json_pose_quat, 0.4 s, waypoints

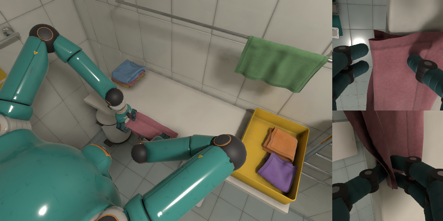R 416 -91 881, 65 5 -76, 76 4 65, 0, tips 0 -7 144, 12 9 145, -12 9 146. L 400 119 880, 13 1 -99, 99 6 13, 45, tips 0 32 145, 12 -30 146, -12 -30 147. Base. Camera 94 -349 1667, 48 37 -79, 58 -81 -2
{"right": {"position": [0.416, -0.091, 0.881], "rotation": [0.231, 0.644, 0.683, 0.256], "gripper": 0.000, "thumb": [0.000, -0.007, 0.144], "index": [0.012, 0.009, 0.145], "middle": [-0.012, 0.009, 0.146]}, "left": {"position": [0.400, 0.119, 0.880], "rotation": [0.047, 0.684, 0.726, 0.049], "gripper": 0.045, "thumb": [0.000, 0.032, 0.145], "index": [0.012, -0.030, 0.146], "middle": [-0.012, -0.030, 0.147]}, "base": [0.000, 0.000, 0.000]}

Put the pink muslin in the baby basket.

{"right": {"rotation": [0.230, 0.644, 0.683, 0.256], "thumb": [0.000, 0.005, 0.138], "index": [0.012, 0.000, 0.142], "middle": [-0.012, -0.001, 0.142]}, "left": {"position": [0.401, 0.119, 0.879], "rotation": [-0.010, 0.686, 0.727, -0.013], "gripper": 0.052, "thumb": [0.000, 0.035, 0.145], "index": [0.012, -0.034, 0.146], "middle": [-0.012, -0.034, 0.146]}}
